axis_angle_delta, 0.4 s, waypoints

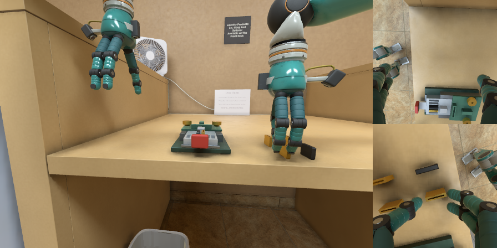R 401 -297 888, -2 1 -100, -79 61 2, 37, tips 0 -28 146, 12 27 147, -12 26 147. L 561 -4 1001, 0 0 -100, 90 -43 0, 126, tips 0 75 145, 12 -74 147, -12 -74 147. Head -18 8. Camera 183 -29 964, 94 -31 -14, -31 -95 0

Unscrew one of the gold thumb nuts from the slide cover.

right position: 0.0 0.0 0.3; rotation: 0.39 -0.92 -0.05 0.5; gripper: 4.1; thumb: 0.0 -0.2 0.0; index: 0.0 0.2 0.0; middle: 0.0 0.3 0.0
left position: 0.0 0.0 0.0; rotation: 0.01 -0.10 -0.99 0.2
